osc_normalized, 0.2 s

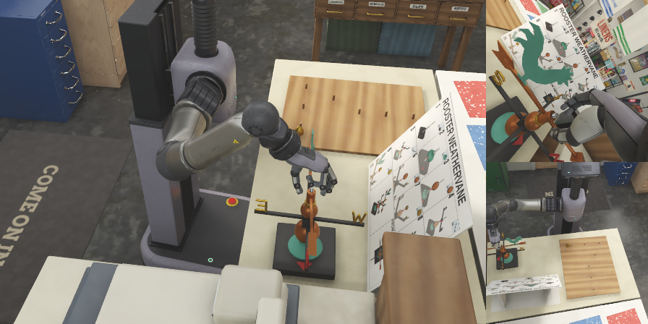R 425 -478 1023, 8 -11 -99, 98 21 6, 34, tips 13 16 105, 20 63 106, 5 63 105, -8 34 55. Base. Camera 486 -1252 1799, -19 71 -67, 97 25 -1

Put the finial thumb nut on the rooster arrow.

[0.017, -0.074, 0.196, -0.007, 0.000, 0.000, 0.14, 0.000, 0.000, 0.000, 0.000, 0.000, 0.000, 0.000, 0.000, 0.000, 0.000, 0.000, 0.000, 0.000, 0.000, 0.000]
